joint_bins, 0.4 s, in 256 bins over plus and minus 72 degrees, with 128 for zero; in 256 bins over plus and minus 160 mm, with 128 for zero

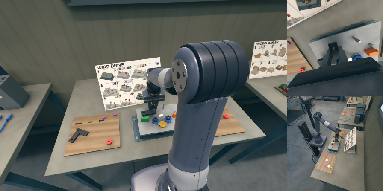R joints -2 24 99 0 58 3, 447 14 123, 0 0 -100, -1 -100 0, 25. Torso joints 500. Base. Head -10 46. Camera 20 140 677, 69 -12 -72, -17 -99 0

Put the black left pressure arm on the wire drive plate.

128 129 128 128 127 128 0 128 128 128 128 128 128
